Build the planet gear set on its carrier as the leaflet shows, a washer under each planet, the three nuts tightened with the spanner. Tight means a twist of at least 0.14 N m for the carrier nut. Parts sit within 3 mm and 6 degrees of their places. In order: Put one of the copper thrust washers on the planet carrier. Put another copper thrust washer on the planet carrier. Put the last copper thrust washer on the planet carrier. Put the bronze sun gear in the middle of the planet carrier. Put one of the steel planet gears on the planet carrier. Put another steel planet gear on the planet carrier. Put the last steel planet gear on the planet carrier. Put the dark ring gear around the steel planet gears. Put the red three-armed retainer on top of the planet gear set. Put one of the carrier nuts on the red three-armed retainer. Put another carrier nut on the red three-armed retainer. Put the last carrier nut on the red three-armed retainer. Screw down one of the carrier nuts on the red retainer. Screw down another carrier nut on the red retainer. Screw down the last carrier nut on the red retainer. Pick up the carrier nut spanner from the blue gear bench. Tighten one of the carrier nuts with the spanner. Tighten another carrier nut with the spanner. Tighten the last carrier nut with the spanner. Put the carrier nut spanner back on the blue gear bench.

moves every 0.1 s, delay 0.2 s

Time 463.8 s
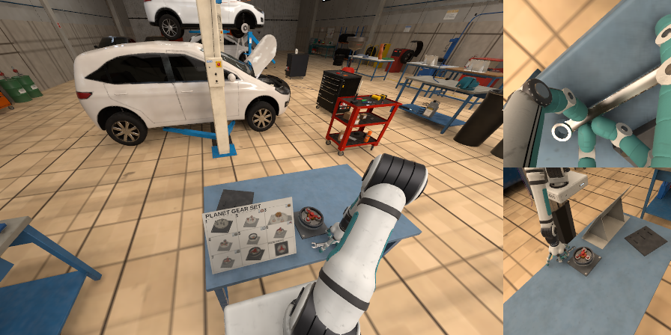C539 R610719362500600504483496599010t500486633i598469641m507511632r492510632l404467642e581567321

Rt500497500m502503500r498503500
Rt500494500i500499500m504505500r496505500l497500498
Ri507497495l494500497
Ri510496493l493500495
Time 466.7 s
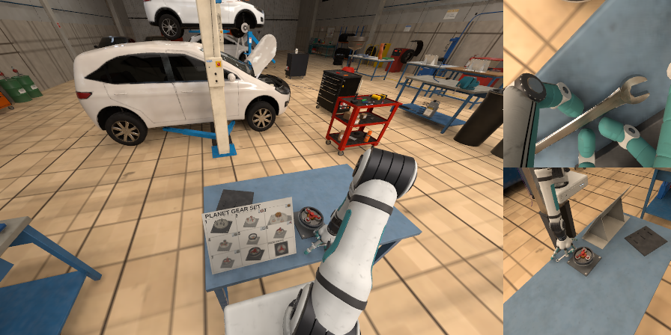C539 R594720359498600505490495599024t500481633i613464629m512516633r488516632l387463629e574564322

Rt500499501
Rt500502501m498497500r502498500
Rt500504501m497496500r503497500
Rm497496500r503496500
Rt500504501m497496500r503496500
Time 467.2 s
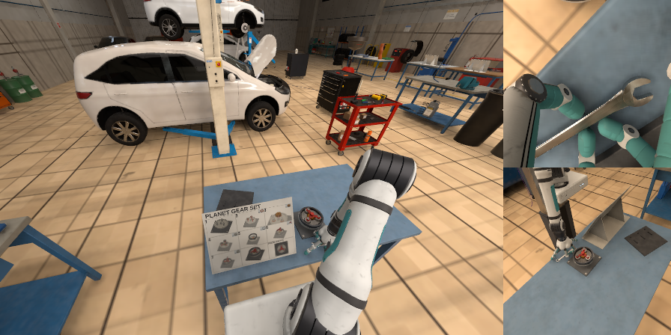C539 R594721359498600505490495599020t500483632i613464629m511515633r489515632l387463629e574565322

Rt500504501m497496500r503496500
Rt500499500m499499499r500499499l501500501
Rt500501498i497501503m499497497r501498497l503501502
Ri494502505l505501504
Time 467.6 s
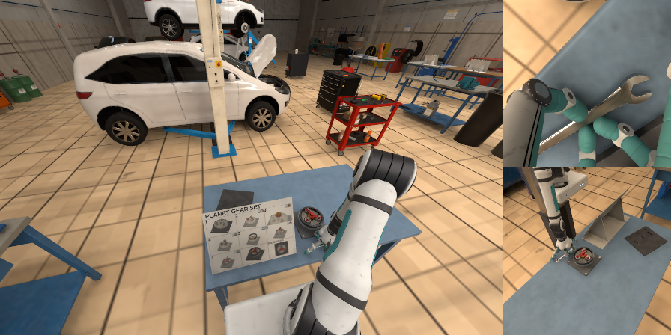C539 R594721359498600505490495599012t500487633i613464629m508512634r492512633l387463629e574564322

Rt500503498m499497498r501497498l505502505
Ri496501503r501498500l506502505
R499498499i494502505
R500495499
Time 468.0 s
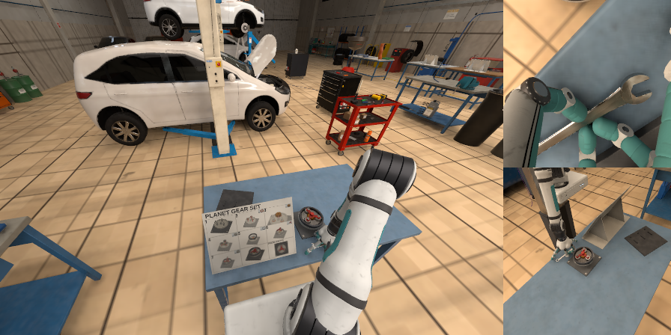C539 R594721359498600505490495599012t500486631i608465633m508512632r492512632l388464630e574565322

R500493498t500503499i494502504l506502505
R500492498i498501502l506502504
R499491499i498500501r500497498l505502504
R499491499t500504498i498500501m499497499l505502504
